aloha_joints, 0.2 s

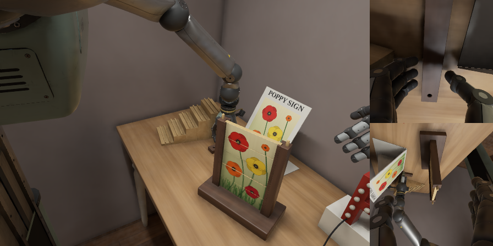R joints 104 13 -142 54 -33 75 -63, 627 -112 1130, -38 48 -79, -78 -62 0, 126, tips 0 -75 145, 23 74 147, 0 74 147, -23 74 147. L joints 70 29 -125 51 -43 11 -134, 573 344 789, 0 0 -100, 22 -98 0, 45, tips 0 32 145, 23 -30 147, 0 -31 147, -23 -31 147. Torso joints 906. Base. Camera 173 -411 1399, 24 82 -53, 96 -28 0
[1.221, 0.501, -2.179, 0.896, -0.757, 0.188, -2.347, 0.36, 0.000, 0.032, 0.145, 0.023, -0.030, 0.147, 0.000, -0.031, 0.147, -0.023, -0.031, 0.147, 1.817, 0.227, -2.485, 0.937, -0.579, 1.316, -1.092, 1.00, 0.000, -0.075, 0.145, 0.023, 0.074, 0.147, 0.000, 0.074, 0.147, -0.023, 0.074, 0.147, 0.906, 0.000, 0.000, 0.000]

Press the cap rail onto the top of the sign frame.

[1.210, 0.490, -2.181, 0.874, -0.749, 0.195, -2.350, 0.36, 0.000, 0.032, 0.145, 0.023, -0.030, 0.146, 0.000, -0.031, 0.147, -0.023, -0.031, 0.147, 1.817, 0.227, -2.485, 0.936, -0.579, 1.316, -1.092, 1.00, 0.000, -0.075, 0.145, 0.023, 0.074, 0.147, 0.000, 0.074, 0.147, -0.023, 0.074, 0.147, 0.906, 0.000, 0.000, 0.000]
